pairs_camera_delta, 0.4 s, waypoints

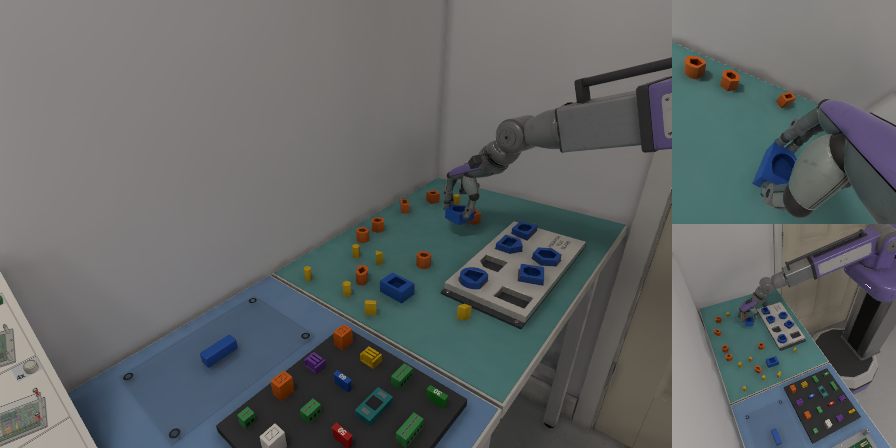R 283 -36 995, -5 90 43, -45 -40 80, 41, tips 15 16 122, 24 71 124, 6 73 122, -8 29 64, -17 31 56. Base. Camera 1272, -6 -88 -47

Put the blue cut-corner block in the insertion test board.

position x=+11 y=+18 z=-34 rotation rx=-2.4 ry=-25.7 rz=-13.7 grip=-14 thumb thumb_x=+3 thumb_y=+26 thumb_z=-7 index index_x=-2 index_y=-19 index_z=-4 middle middle_x=+0 middle_y=-8 middle_z=-2 ring ring_x=+0 ring_y=+0 ring_z=-1 little little_x=+0 little_y=+0 little_z=+1 | base forward=+0 left=-1 turn_left=+0.0
